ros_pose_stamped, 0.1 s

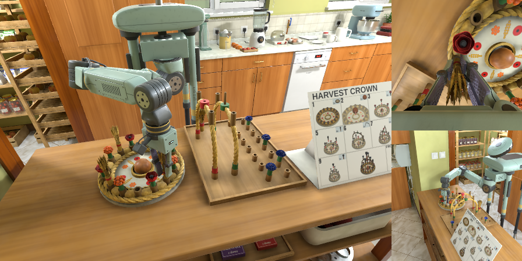R 685 -80 79, 0 0 -100, -77 -64 0, 17. Base. Camera 1172 -81 522, -82 17 -54, 23 97 -4
pose: {position: {x: 0.6848, y: -0.0797, z: 0.0792}, orientation: {x: -0.904, y: 0.426, z: 0.000, w: 0.002}}
gripper: {position: 0.0166}
base: {forward: 0.0000, left: 0.0000, turn_left: 0.000}

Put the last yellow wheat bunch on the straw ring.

pose: {position: {x: 0.6847, y: -0.0783, z: 0.0792}, orientation: {x: -0.905, y: 0.426, z: 0.000, w: 0.002}}
gripper: {position: 0.0406}
base: {forward: 0.0002, left: -0.0002, turn_left: 0.000}
